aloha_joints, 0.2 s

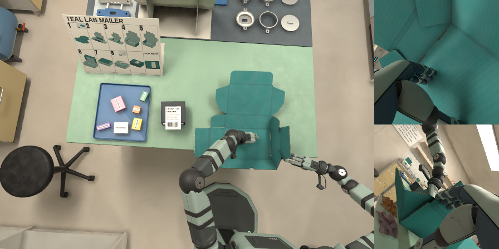R joints 118 61 16 107 -40 -36 -96, 444 -174 924, 19 67 -71, 20 69 70, 81, tips 12 -11 103, 20 88 105, 3 89 105, -11 90 103. L joints 109 22 50 86 16 -26 -91, 534 28 873, 2 -3 -100, -16 99 -3, 81, tips 13 9 103, 18 -89 104, 2 -90 105, -10 -90 102. Torso joints 689. Base. Camera 404 333 1964, 18 0 -98, 6 -100 1
[1.908, 0.388, 0.864, 1.497, 0.287, -0.453, -1.594, 1.00, 0.013, 0.009, 0.103, 0.018, -0.089, 0.104, 0.002, -0.090, 0.105, -0.010, -0.090, 0.102, 2.064, 1.063, 0.273, 1.875, -0.694, -0.627, -1.684, 1.00, 0.012, -0.011, 0.103, 0.020, 0.088, 0.105, 0.003, 0.089, 0.105, -0.011, 0.090, 0.103, 0.689, 0.000, 0.000, 0.000]

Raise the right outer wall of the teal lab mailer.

[1.890, 0.391, 0.860, 1.499, 0.281, -0.447, -1.597, 1.00, 0.016, 0.006, 0.103, 0.018, -0.089, 0.104, 0.004, -0.088, 0.106, -0.011, -0.090, 0.102, 2.144, 0.970, 0.272, 1.909, -0.606, -0.541, -1.651, 1.00, 0.012, -0.011, 0.103, 0.017, 0.090, 0.104, 0.004, 0.092, 0.105, -0.011, 0.091, 0.102, 0.689, 0.000, 0.000, 0.000]
